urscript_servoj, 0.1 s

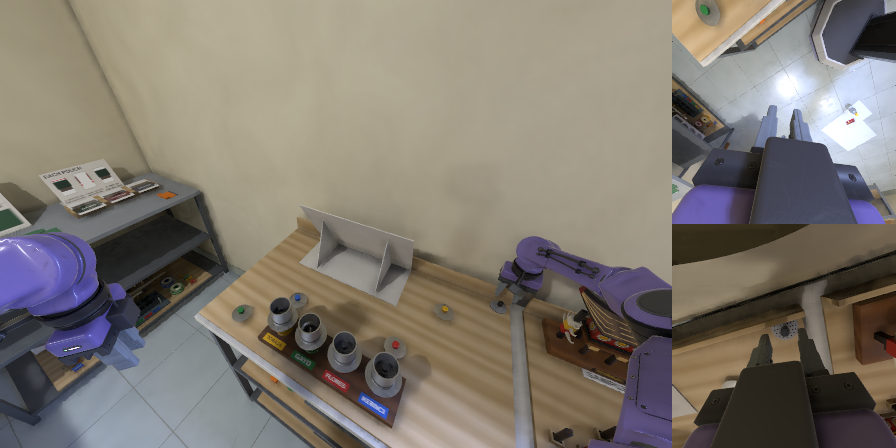R joints 110 62 31 54 -41 -66 45, 515 -653 83, 10 -10 -99, -72 -69 0, 38. L joints 153 72 43 125 -31 -114 1, 392 298 303, 0 0 -100, -99 -14 0, 21. Torso joints 761. Base. Camera 137 -16 713, 80 -14 -58, -18 -98 0
servoj([1.9122, 1.0864, 0.5346, 0.9397, -0.7165, -1.1581, 0.7827]) # right
rq_move(151) # right
servoj([2.6779, 1.2634, 0.7501, 2.1759, -0.5424, -1.9876, 0.0228]) # left
rq_move(197) # left
set_torso([0.761])
set_base([0.000, 0.000, 0.0000])

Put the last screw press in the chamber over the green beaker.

servoj([1.8375, 1.0654, 0.5523, 0.8980, -0.6859, -1.1186, 0.7444]) # right
servoj([2.6766, 1.2613, 0.7506, 2.1745, -0.5423, -1.9863, 0.0219]) # left
set_base([0.000, 0.000, -0.0002])
